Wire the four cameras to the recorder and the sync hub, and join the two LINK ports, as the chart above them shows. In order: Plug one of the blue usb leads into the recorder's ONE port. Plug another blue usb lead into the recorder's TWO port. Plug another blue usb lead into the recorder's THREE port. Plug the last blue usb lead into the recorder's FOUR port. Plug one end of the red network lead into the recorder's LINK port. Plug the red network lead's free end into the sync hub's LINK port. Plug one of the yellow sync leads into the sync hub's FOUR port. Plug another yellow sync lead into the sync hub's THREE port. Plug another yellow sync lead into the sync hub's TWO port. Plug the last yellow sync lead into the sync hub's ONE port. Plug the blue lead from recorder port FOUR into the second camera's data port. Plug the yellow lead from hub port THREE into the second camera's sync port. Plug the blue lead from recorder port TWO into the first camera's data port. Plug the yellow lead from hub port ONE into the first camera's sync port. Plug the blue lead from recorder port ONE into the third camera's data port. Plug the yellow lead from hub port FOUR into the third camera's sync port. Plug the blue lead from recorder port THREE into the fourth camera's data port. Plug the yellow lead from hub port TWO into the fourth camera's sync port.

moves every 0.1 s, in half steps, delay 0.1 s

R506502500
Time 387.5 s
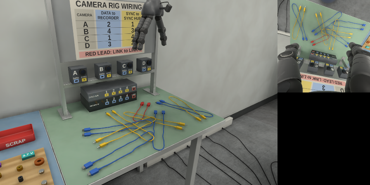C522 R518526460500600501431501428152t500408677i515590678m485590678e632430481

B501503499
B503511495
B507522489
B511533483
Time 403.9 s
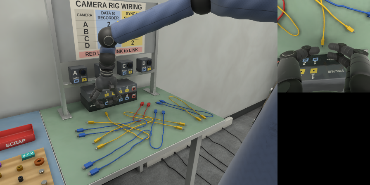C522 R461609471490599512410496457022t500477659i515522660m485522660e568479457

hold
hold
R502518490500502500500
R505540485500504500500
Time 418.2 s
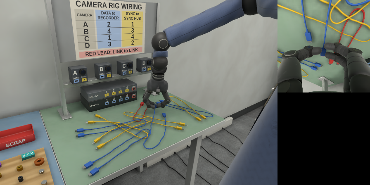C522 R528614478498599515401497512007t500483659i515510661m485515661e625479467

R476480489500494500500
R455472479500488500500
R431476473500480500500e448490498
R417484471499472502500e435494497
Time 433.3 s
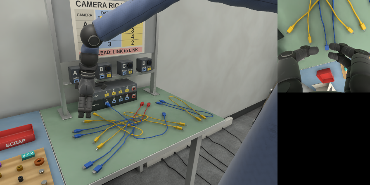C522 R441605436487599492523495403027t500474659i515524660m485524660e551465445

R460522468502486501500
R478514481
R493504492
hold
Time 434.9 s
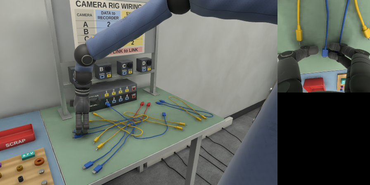C522 R436623432487599491539496408027t500474659i515524660m485524660e542480442

hold
hold
hold
Rm500501500
Ri500501501
hold
Rm500501501
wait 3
Rt500505500i500495500m500495500
R498498495
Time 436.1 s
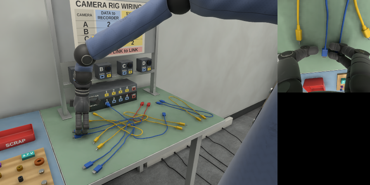C522 R436623432488599491539496408026t500475659i515523660m485524660e542480442

Rt500505500i500495500m500495500
Rt500503500i500495500m500495500
Rt500503500i500495500m500495500
Rt500503500i500495500m500495500
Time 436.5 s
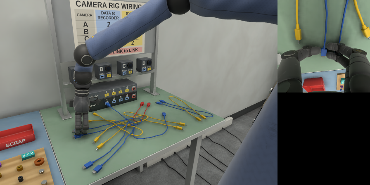C522 R436623432487599491539496408014t500480659i515516660m485517660e542480442

Rt500504500i500495500m500498500
Rt500498500i500495501m500500499
Ri500495500m500500499
Rt500500499i500500499m500499499
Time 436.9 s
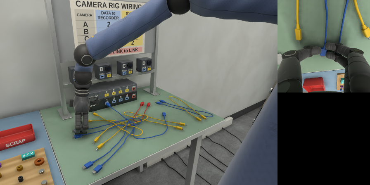C522 R436623432487599491539496408011t500480659i515511660m485516660e542480442

Rt500505498i500499499m500497499
hold
Rm500497499
hold
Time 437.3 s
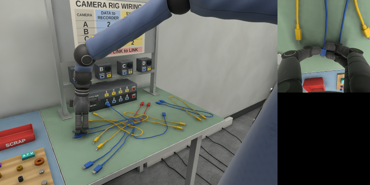C522 R436623432487599491539496408009t500482658i515511660m485516660e542480442

hold
Rm500497499
R499494497
R499488497
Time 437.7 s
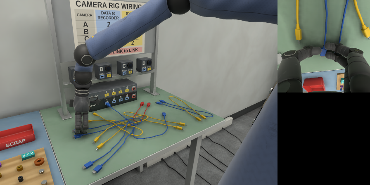C522 R436622432487599491539496408009t500482658i515511660m485516660e542480442

R498480499
R499474502
R499466502t500504498i500497498m500495498
R497464501t500505498
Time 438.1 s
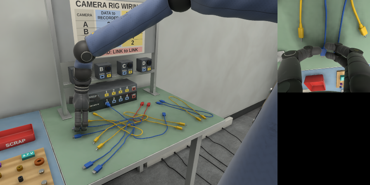C522 R436618432487599491539496408009t500482658i515511660m485516660e543477442

R497476501501500498500
Rt500506497i500496498m500494497
R499498497
Rt500507497i500495498m500493497
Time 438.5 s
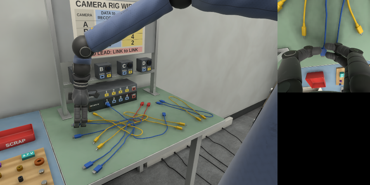C522 R436615433488599491539496408008t500483658i515511660m485516661e543475442

R503494499
R519484511500506500500t500508496i500494497m500492496
R537476526500516500500
R554476540498530499500t500509495i500493496m500491495
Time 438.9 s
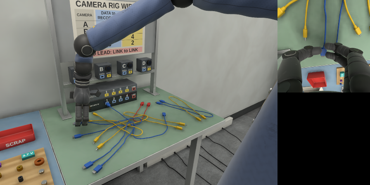C522 R440612436487599492534496406008t500483659i515511660m485516661e547473445

R566482548495542498500e568500540
R572488555493554497500
R574494560493564497500t500511494i500492496m500490495
R571498561494568499500
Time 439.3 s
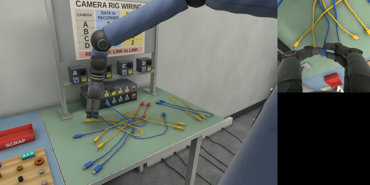C522 R455610448486599493495492400008t500483659i515511660m485516661e565474454

R570500563494570499500e584528538
R567502566494570499500t500512493i500491495m500488494e582526533
R563502569493568501500e579530530
R559506573493562501500t500513493i500490495m500487494e574532525
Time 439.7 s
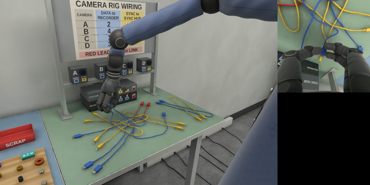C522 R469610463482598496446487417008t500483659i515511660m485516661e584480462

R552510574495556502500e562534519
R538514575497544501500t500514492i500489494m500486493e544534514
R522514572499530502500e519526507
R504516559t500515491i500488493m500485492
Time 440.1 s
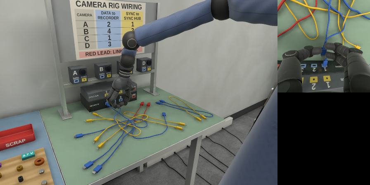C522 R478613477480598499423484438008t500483659i515511661m485516661e593484465

R492514547500504500500
R491506524t500516490i500487492
hold
R501496498t500517489i500486492m500484491
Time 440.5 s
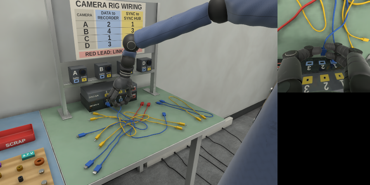C522 R477616486480598499420483442007t500483659i515511661m485516661e592487465

hold
R499498497502500501500
R499498497
hold
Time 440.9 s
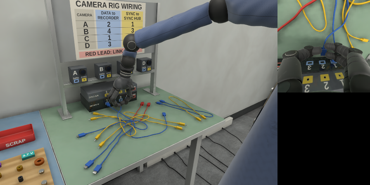C522 R477616486480598500421483442007t500483659i515511661m485516661e592488465

hold
hold
R494492504501502498500
R489488510502504496500
R487490514
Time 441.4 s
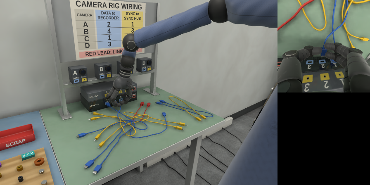C522 R476615487481598501420485443007t500483659i515511661m485516661e590487465

R489496515
R490498513
R491500509
R492500507
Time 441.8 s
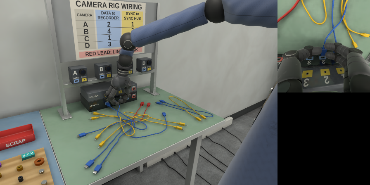C522 R474615490481598501419485443007t500483659i515511661m485516661e588487464

R495502506
R496500505
R497498503
R496498505
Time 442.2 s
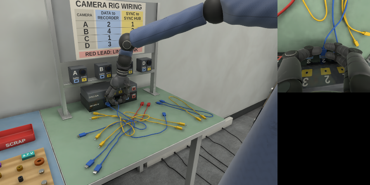C522 R473616492481598501419485443007t500483659i515511661m485516661e586488464

R496496505
R496496505
hold
hold
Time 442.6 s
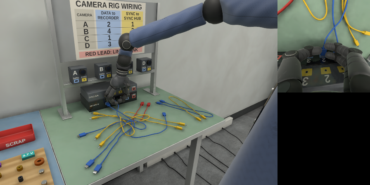C522 R472616492481598501419485443007t500483659i515511661m485516661e586489463

hold
R496496505
R492496507
R491496509
R491496509
hold
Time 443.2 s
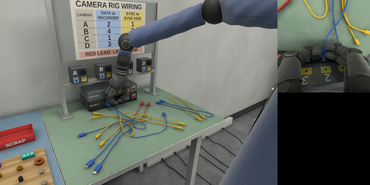C522 R472616493481598501419485443007t500483659i515510661m485516661e584489463

hold
hold
R498496499
R502496495
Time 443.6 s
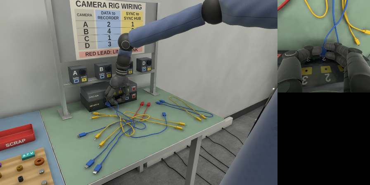C522 R472616493481598501419485443007t500483659i515510661m485516661e585489463

hold
hold
hold
Rt500511493i500493494m500489494
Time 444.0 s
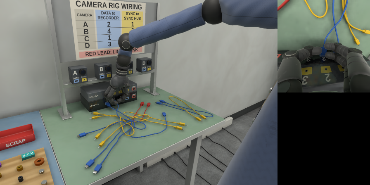C522 R472616493481598501419485443007t500483659i515510661m485516661e585489463

Rt500500498i500504497m500500497
Rt500492499i500511498m500507498
Rt500490500i500513500m500509499
Ri500511501
Ri500505501m500504501
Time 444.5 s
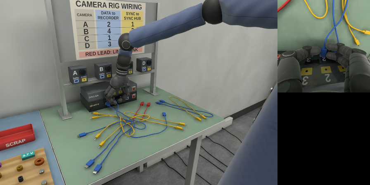C522 R472616493481598501419485443024t500476658i515521660m485523660e585489463

Rt500499500m500501500
Rt500501500
Rt500501500
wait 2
R509484484e508488502
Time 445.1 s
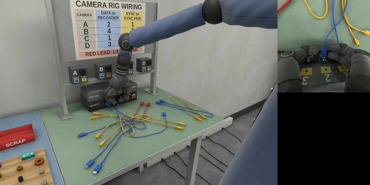C522 R472616493481598501419485443027t500474659i515524660m485524660e585489463

R519470469500502500500
R523464460501516498500
R524470456501530494500
R523472454500548491500
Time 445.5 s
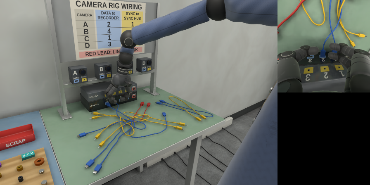C522 R476610487482598503415486449027t500474659i515524660m485524660e591484464

R522476457499558488500e488496497
R512486473498540490500
R503494488
hold
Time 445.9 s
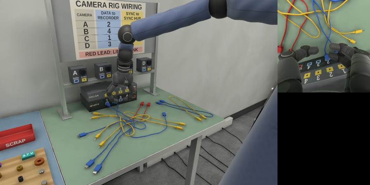C522 R480607480489599507403491478027t500474659i515524660m485524660e590483464

hold
R507488479498534495500t500496500i500504500m500504500
R514480460496566489500t500488502i500513503m500512503e472508494
R516476450493578486500t500486509i500521516m500520516e459486488
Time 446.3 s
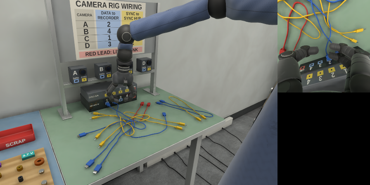C522 R481606478493599507400493495032t500472659i515526660m485527660e588483464

R514476451491580487500t500477517i500524517m500524517e453462483
R512476450490582489500t500472515i500526512m500526512e459462483
R507476451489578491500t500470508i500525504m500525504e467466485
R498478451488570492500t500472502i500526501m500522501e478482490
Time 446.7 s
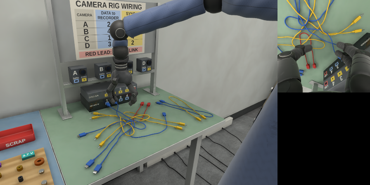C522 R484601467504600501415503552092t500443676i515557678m485557678e581475461

R487482457489560495500t500476499i500524500m500524500e480510495
R476502476490544498500t500479499i500520500m500521500e481528498
R471516496494528499500t500488500i500513499
R481512502496512498500t500495500m500507500
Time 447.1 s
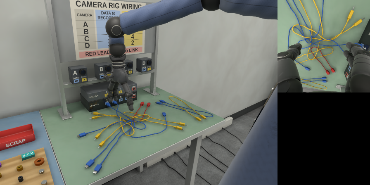C522 R481600461506600492442510581152t500410677i515587679m485587678e577478460

Rt500499500m500502500
R499498497
R501496498502500501500
hold
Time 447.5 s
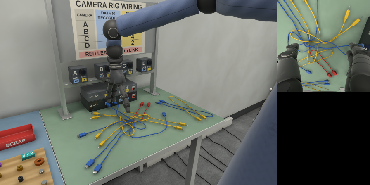C522 R479601461506599491445511583152t500408677i515590678m485590678e576478460

R499498497
hold
hold
hold
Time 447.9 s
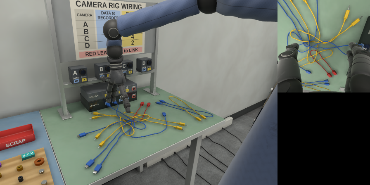C522 R479602461506599491445510583152t500408677i515590678m485590678e576478460

R497508503
R491520509
R489526510
R489524510
R492518507
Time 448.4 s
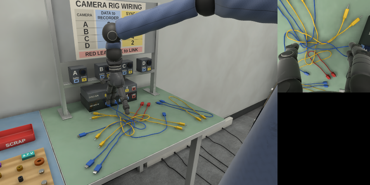C522 R478606464506599491445511583152t500408677i515590678m485590678e573482459

R497514501
R498510499
R498508499
R498508499
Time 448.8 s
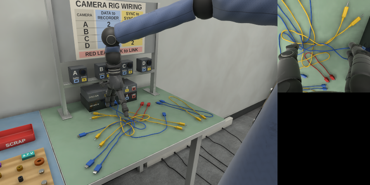C522 R477610465506599491445511583152t500408677i515590678m485590678e572484459

R498508499
R498504499
R499500497
hold
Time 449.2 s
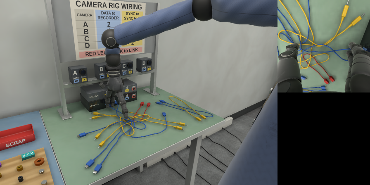C522 R477612465506599491445511583152t500408677i515590678m485590678e572486459

hold
R497496501
R496496505
R494498504
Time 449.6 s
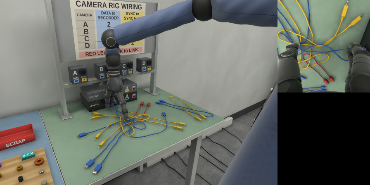C522 R476611466506599491445510583152t500408677i515590678m485589679e572486459

R493498506m500502499
R493498506
R494498508m500506498
R494498508m500508497
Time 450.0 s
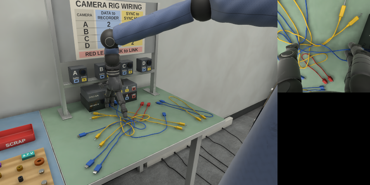C522 R475612467506599491445511583152t500408677i515588679m485583681e570486458

R492496507i500503499m500511496
R493496506i500505498m500513495
Ri500506498m500516494
R496498505i500507497m500518492
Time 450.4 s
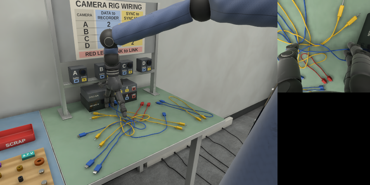C522 R475612468506599491445511583152t500408677i515587679m485581682e569486458

Ri500507497m500520491
R497498503m500523490
R502498496i500504498m500525489e500498500
R504498491m500526488
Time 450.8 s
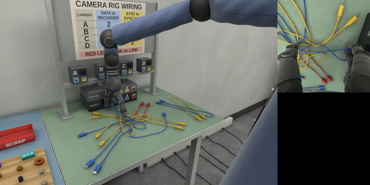C522 R475612467506599491445511583152t500408677i515593677m485583681e570486458

R507496490m500526488
R508494488i500499501m500524489
R505486489i500497501m500522489
R502476492i500497502
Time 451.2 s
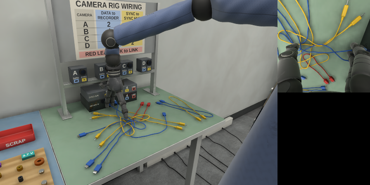C522 R477611465506599491445511583152t500408677i515594677m485595676e572485459

R500472496i500497502m500515492
R500470496i500498501m500512494
R502472496m500509495
R503474493i500499500m500491504
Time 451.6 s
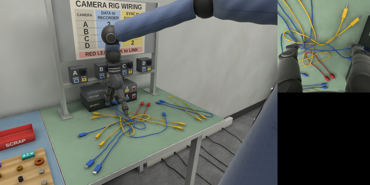C522 R477606464506599491445510583152t500408677i515591678m485607670e573482459

R503484493m500485507
Rm500486507
hold
hold
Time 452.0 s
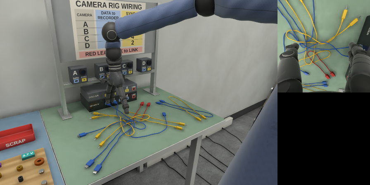C522 R478604464506599491445510583152t500408677i515591678m485592678e574481459

hold
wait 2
R507486490
R514478484e510488502
R510482487e506488501
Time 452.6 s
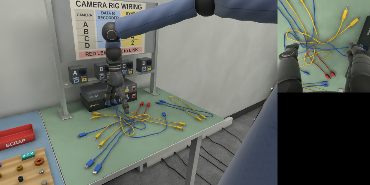C522 R479603463506599491445510583152t500408677i515591678m485591678e576479460

hold
hold
hold
hold
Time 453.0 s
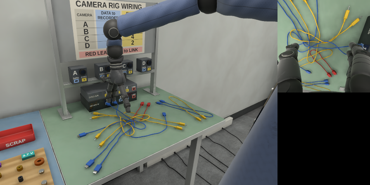C522 R479601462506599491445510583152t500408677i515591678m485591678e576478460

hold
hold
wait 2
R493496506504480502500t500508500i500492500m500492500
R489498515506458501500t500512500i500488500m500488500
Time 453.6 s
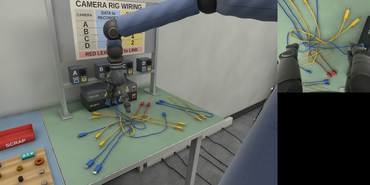C522 R479602462506599492443510582152t500408677i515590678m485590678e576478459

R485502519510442502500t500510499i500489499m500490499
R484510521511432505500t500508499i500490499m500490499e477478487
R486512522513424506500t500507500i500489500m500489500
R485512519514422508500t500507500i500488500m500488500
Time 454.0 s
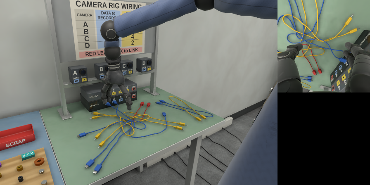C522 R477603466506600499416505554133t500421677i515576678m485577678e572474457

R486512520510420511500t500506500i500488500m500488500
R488512521509420513500t500507500i500488500m500489500e517490506
R486512522508422512500t500507500i500488500m500488500e520486505
R484512521505424513500t500508500i500488500m500488500e521496507
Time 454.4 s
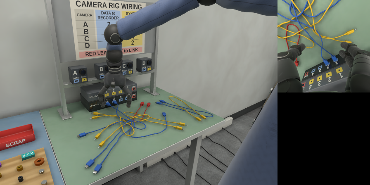C522 R473607472494600508401495490106t500431677i515559678m485560678e574469457

R484512521503434512500t500509500i500488499m500488500e518508508
R483512523501448512500t500509499i500488493m500488494e521524512
R480516528501468507500t500510500i500488488m500488489e510544511
R478516534500486504500t500510500i500487484m500487483e495546506
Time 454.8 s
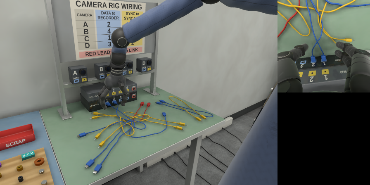C522 R469610478484599505416489448080t500442677i515543674m485544675e577472459

R485512519t500510499i500489489m500489488e488532501
Rt500511491i500490494m500490493
Rt500512487i500491498m500491498
Rt500514484i500494499m500494499
